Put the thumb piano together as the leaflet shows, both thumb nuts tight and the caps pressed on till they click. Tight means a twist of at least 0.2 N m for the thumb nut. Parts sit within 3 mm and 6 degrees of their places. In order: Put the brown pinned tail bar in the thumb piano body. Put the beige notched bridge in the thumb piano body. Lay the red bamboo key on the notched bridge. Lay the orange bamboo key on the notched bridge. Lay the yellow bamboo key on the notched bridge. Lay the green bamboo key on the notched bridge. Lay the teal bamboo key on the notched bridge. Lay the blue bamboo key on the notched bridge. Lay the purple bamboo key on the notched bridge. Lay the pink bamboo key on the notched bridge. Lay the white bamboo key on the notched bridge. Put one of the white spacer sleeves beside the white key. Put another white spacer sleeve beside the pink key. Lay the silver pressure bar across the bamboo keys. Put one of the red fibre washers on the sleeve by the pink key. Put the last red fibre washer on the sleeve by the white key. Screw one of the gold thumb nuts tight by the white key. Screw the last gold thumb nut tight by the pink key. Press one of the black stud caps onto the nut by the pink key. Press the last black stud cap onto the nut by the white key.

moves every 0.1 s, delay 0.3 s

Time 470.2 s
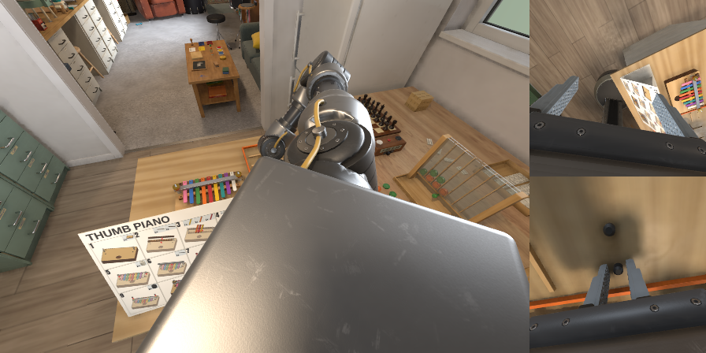C551 R506674352500600499531499405018e540562386 L358554266500600500541500591110e408496227 E434552

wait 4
R500490500
R499479501
R495468504
R490464507
R479466510501501500500
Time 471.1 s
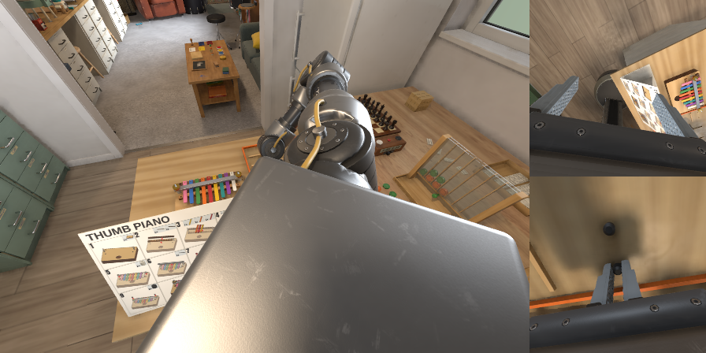C551 R506673352500600499530499405013e540562386 L358554266500600500541500591110e408496227 E434552

R469473513
R463478514500501500500
R461480515
R461481514500501500500
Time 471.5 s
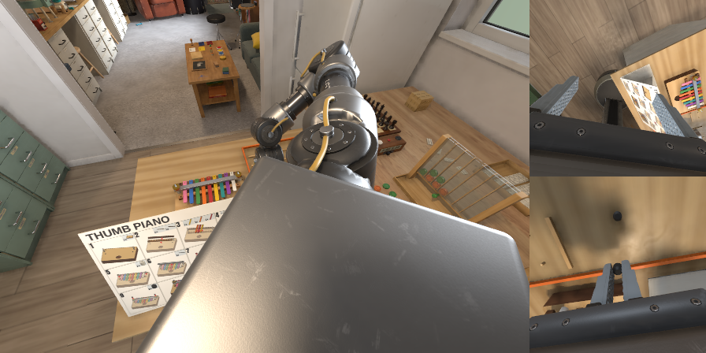C551 R501659355500600500530500405013e543556386 L358554266500600500541500591110e408496227 E434552

R461482513500502500500e468493504
R460484511
R457486510
R457491507501501500500
